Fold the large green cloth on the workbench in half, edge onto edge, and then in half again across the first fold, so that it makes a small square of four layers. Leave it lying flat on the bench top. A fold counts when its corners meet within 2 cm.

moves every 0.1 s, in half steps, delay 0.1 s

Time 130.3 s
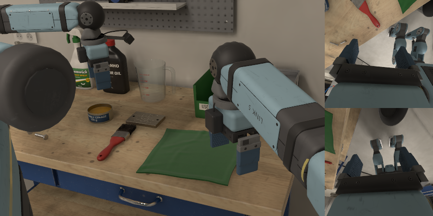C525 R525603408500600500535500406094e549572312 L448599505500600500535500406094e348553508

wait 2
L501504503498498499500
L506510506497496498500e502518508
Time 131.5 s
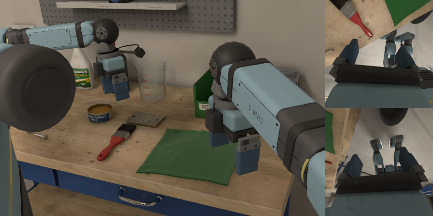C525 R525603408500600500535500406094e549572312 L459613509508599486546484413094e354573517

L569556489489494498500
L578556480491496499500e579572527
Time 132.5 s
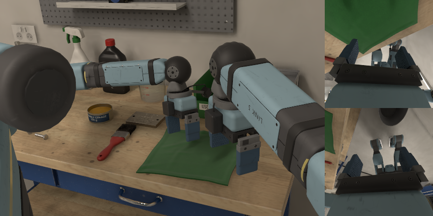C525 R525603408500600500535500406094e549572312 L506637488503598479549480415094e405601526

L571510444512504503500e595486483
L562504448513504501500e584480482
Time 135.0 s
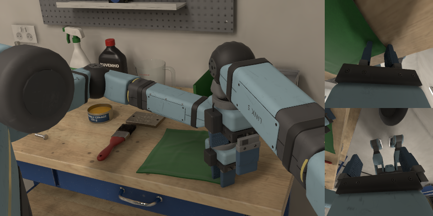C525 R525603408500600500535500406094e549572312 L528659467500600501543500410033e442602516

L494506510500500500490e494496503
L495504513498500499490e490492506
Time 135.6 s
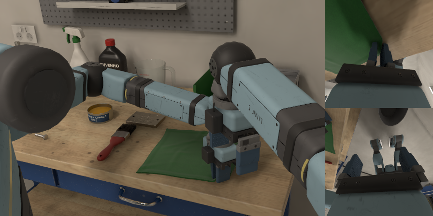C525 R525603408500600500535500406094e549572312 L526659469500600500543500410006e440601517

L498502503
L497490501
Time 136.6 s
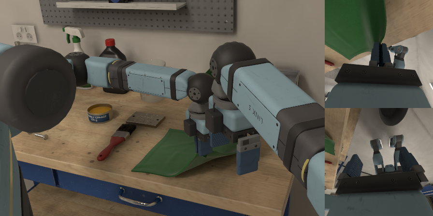C525 R525603408500600500535500406094e549572312 L514640474500600500543500410006e429594522

L430478525500498500500
L436492523500486500500
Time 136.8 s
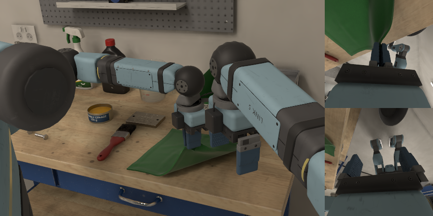C525 R525603408500600500535500406094e549572312 L505636477501600500543500410006e417591525

L445500519499474502500
L457506515499468502500
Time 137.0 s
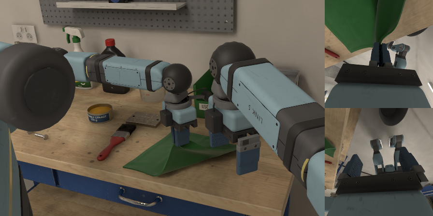C525 R525603408500600500535500406094e549572312 L500636479501600500549500413005e413591526

L468508512500468500500
L483506506500480500500
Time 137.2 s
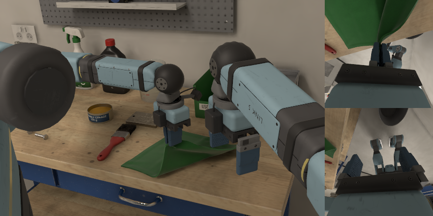C525 R525603408500600500535500406094e549572312 L495637481500600500560500420005e407591527

L495502501
hold
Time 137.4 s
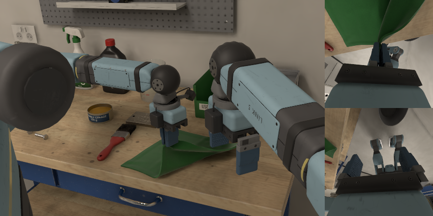C525 R525603408500600500535500406094e549572312 L494637481500600500564500424005e405591527

hold
hold
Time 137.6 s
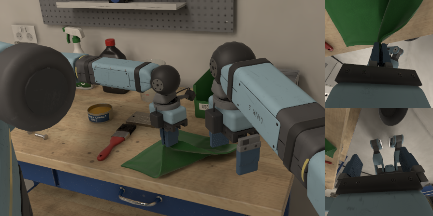C525 R525603408500600500535500406094e549572312 L494637481500600500564500424005e405591527

hold
hold
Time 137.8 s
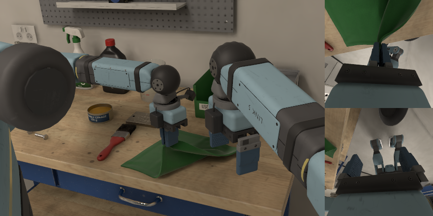C525 R525603408500600500535500406094e549572312 L494637481500600500564500423005e405591527

hold
hold
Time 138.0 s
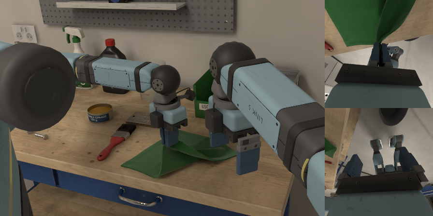C525 R525603408500600500535500406094e549572312 L494637481500600500564500423005e405591527

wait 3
L483504506500490500500
L464510514500480500500
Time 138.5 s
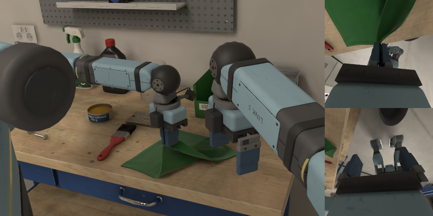C525 R526603408500600500535500406094e549572312 L494637481500600500565500424005e405591527

L455516518500474500500
L451520520500470500500
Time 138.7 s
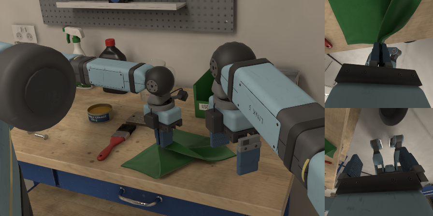C525 R525603408500600500535500406094e549572312 L488639484500600500574500432005e397591527

L450522519499468502500
L450524519499468502500
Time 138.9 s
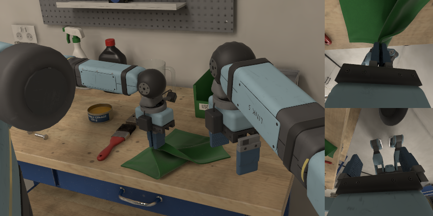C525 R525603408500600500535500406094e549572312 L483641485500600500580500439005e394591527

L452528519500468500500
L454530520500468500500
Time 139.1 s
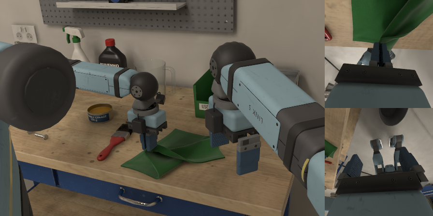C525 R525603408500600500535500406094e549572312 L478644488500600500586500450005e387591526

L458532517500468500500
L463536516500470500500
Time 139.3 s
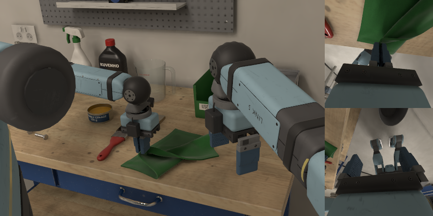C525 R525603408500600500535500406094e549572312 L473647490500600500592500461005e381591526

L472538512500472500500
L480536507500474500500
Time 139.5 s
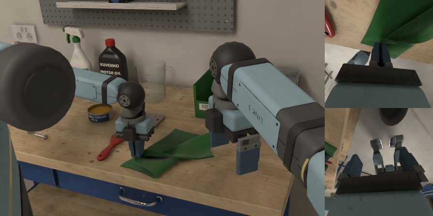C525 R525603408500600500535500406094e549572312 L469651491500600500596500472005e376591525

L488532505502480501500
L492526502500486500511
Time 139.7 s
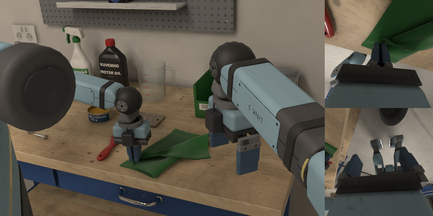C525 R525603408500600500535500406094e549572312 L467655492500600500598500481005e374591524

L492514502
L487502502500498500521
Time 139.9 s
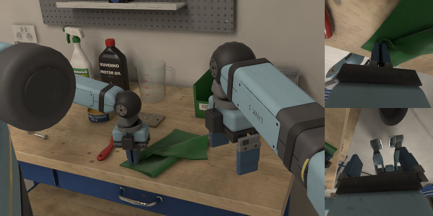C525 R525603408500600500535500406094e549572312 L466658492500600500599500485005e374591524

L485496503
L485492503
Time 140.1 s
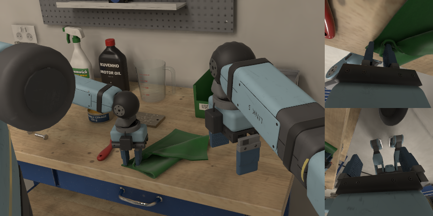C525 R525603408500600500535500406094e549572312 L465657492500600500599500486026e372591524

L479490504
L472492505
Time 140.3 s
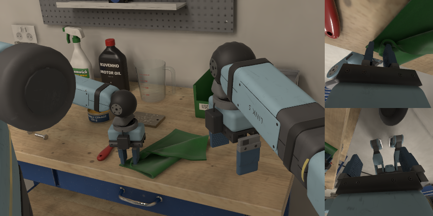C525 R526603408500600500535500406094e549572312 L463657493500600500599500486026e370590523

L473500503
L477508503
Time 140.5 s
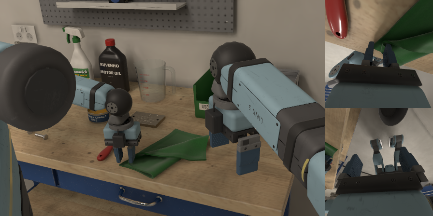C525 R525603408500600500535500406094e549572312 L460656493500600500599500486026e367589522

L486516504
L495516501
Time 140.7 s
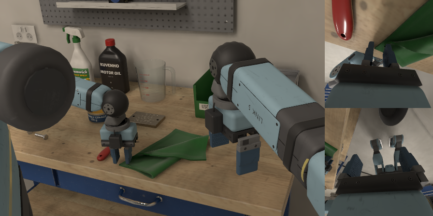C525 R525603408500600500535500406094e549572312 L458657494500600500599500486026e364588522

L504492500
L513468501499502502500
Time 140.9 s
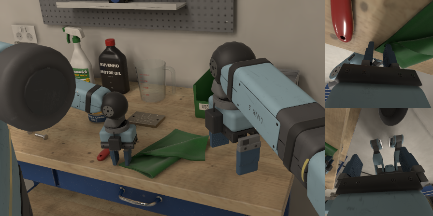C525 R525603408500600500535500406094e549572312 L457658494501600500599499486026e364588522

L536454502499510502500
L560448504500518500500
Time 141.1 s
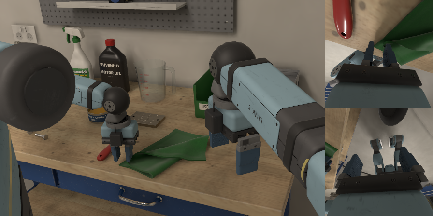C525 R525603408500600500535500406094e549572312 L460654494500600500599500484026e365588522

L579452504500524500500
L592460505500528500500e592508521
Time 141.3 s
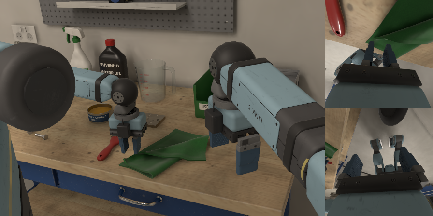C525 R525603408500600500535500406094e549572312 L467648494500600500597500476026e370589523

L596468505502528501500e601500517
L601472505503528499503e600500511
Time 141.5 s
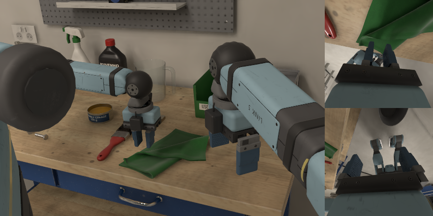C525 R525603408500600500535500406094e549572312 L478644495500600500594500465026e380591526

L601478505500526500500
L601482505500526500500
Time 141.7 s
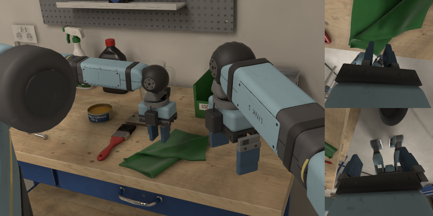C525 R525603408500600500535500406094e549572312 L489641495500600500590500456026e392590527

L598486506501524498500
L592492505501520498500
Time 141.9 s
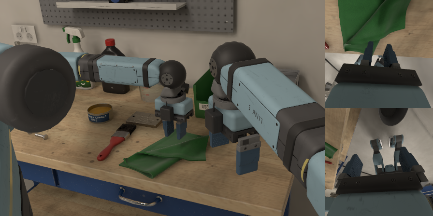C525 R525603408500600500535500406094e549572312 L500639496500600500585500447029e403591527

L579496504500516500500
L563498504500512500500
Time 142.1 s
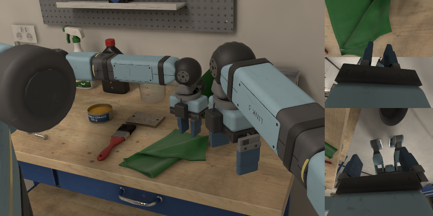C525 R525603408500600500535500406094e549572312 L510638496499600500581500441029e413592526

L536500502
hold
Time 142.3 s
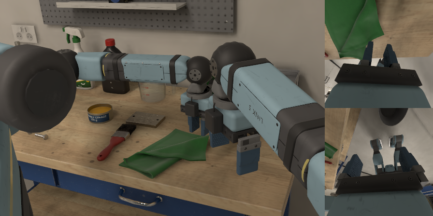C525 R526603408500600500535500406094e549572312 L516638497499600500578501438029e420592525

hold
hold
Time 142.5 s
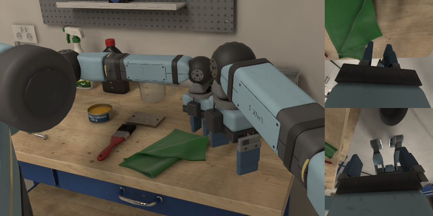C525 R525603408500600500535500406094e549572312 L517638496499600500578500438029e421592524

hold
hold
L497522501500508500500
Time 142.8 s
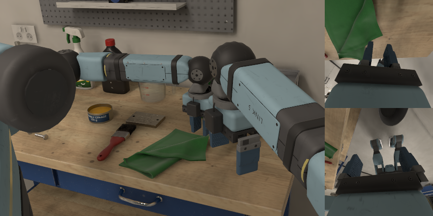C525 R525603408500600500535500406094e549572312 L517638496500600500578500438029e421592524

L493546500500516500500
L490560501500520500500e490514501
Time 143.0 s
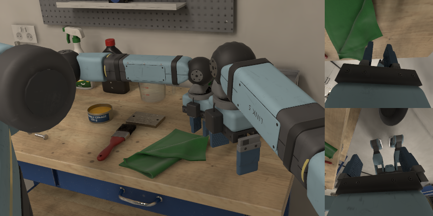C525 R525603408500600500535500406094e549572312 L516640497499600500577500436029e421593524

L492566502500520500500e493512500
L496560500501512498500
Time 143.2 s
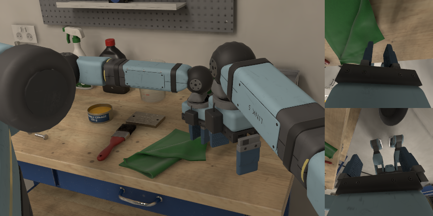C525 R525603408500600500535500406094e549572312 L515646497499600500572500430029e420595525

L497552498
L498540499
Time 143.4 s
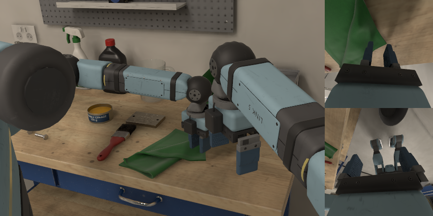C525 R525603408500600500535500406094e549572312 L515653497500600500568500427029e419596524

L499530502500500500490
L497514505
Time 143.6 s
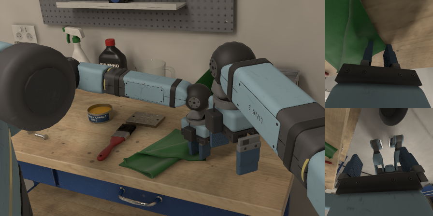C525 R525603408500600500535500406094e549572312 L515658497500600500568500427029e419598524

L493504508500500500490
L493506508497500501491
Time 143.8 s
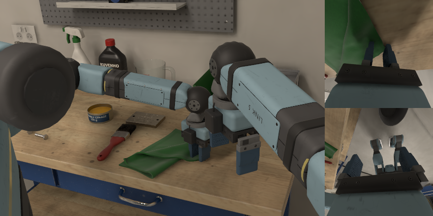C525 R525603408500600500535500406094e549572312 L514659497500600501568500427019e419599524

L492506509499500502491
L490506510500500500495
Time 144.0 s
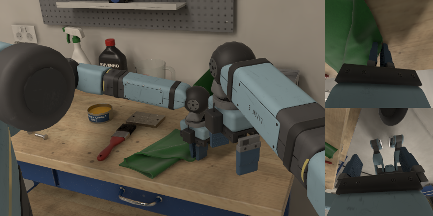C525 R525603408500600500535500406094e549572312 L514659498500600500568500426010e418599524

L490506510500500500495
L494506506
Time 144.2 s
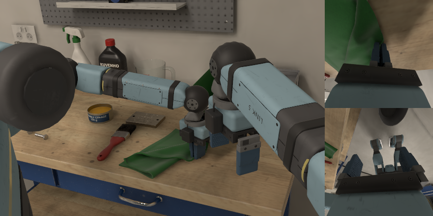C525 R525603408500600500535500406094e549572312 L513659499500600500568500426004e417598525

L499502502
L499490502
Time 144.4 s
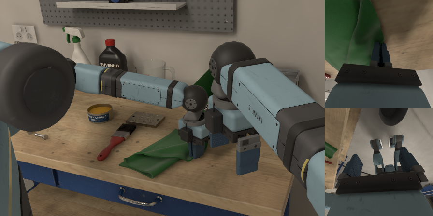C525 R525603408500600500535500406094e549572312 L512659499500600500567500426004e417598525

L497476505500504500500
L497460510500508500500
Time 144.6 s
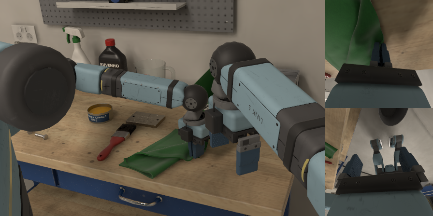C525 R525603408500600500535500406094e549572312 L512658499500600500568500426004e416598525

L495448513500510500500
L490442525500514500500
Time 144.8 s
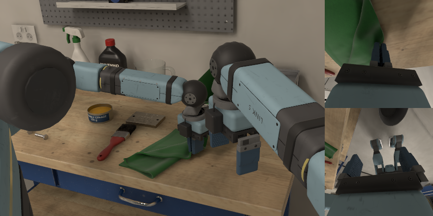C525 R525603408500600500535500406094e549572312 L512654500500600500565500424004e415597525

L485442538500520500500e474474506
L479448548500522500500
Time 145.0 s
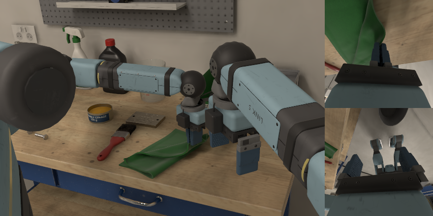C525 R525603408500600500535500406094e549572312 L511648503500600500561500421004e413595526

L472458553500524500500
L467474557500528500500
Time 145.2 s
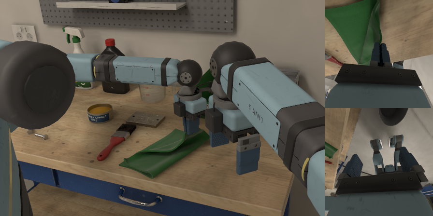C525 R525603408500600500535500406094e549572312 L509642508501600500554500416004e410592526

L467488562502528501500
L471502555501524503500
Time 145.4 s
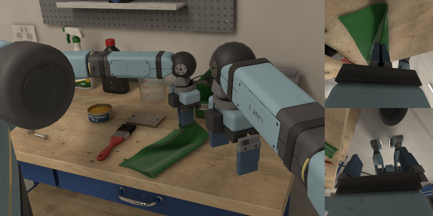C525 R525603408500600500535500406094e549572312 L505638514501600500545499411004e405591527

L475512543500520500500
L486510524500512500500
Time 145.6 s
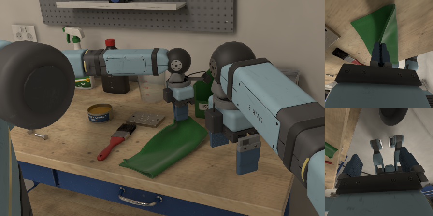C525 R525603408500600500535500406094e549572312 L502638521500600500536500407004e402591527

hold
L502500501
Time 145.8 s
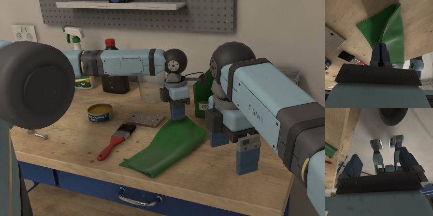C525 R525603408500600500535500406094e549572312 L500640524500600500531500405003e400591527

hold
L500500500
